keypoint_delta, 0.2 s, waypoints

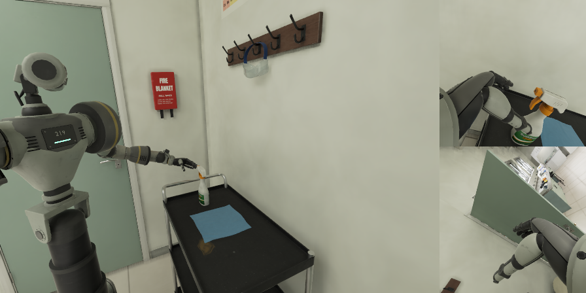R -460 -180 296, 86 -8 50, 51 11 -85, 81, tips 13 -10 103, 18 89 104, 3 89 105, -11 90 102, -24 88 86. L -204 450 1216, 67 44 -59, -67 2 -74, 81, tips 13 8 104, 17 -86 105, 3 -87 105, -10 -87 102, -23 -83 88. Camera 1500, -1 26 97, 100 5 0

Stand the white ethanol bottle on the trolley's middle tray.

R500500500 L499506500495498496497503494t500500500i500499500m500500500r500499500l499497498
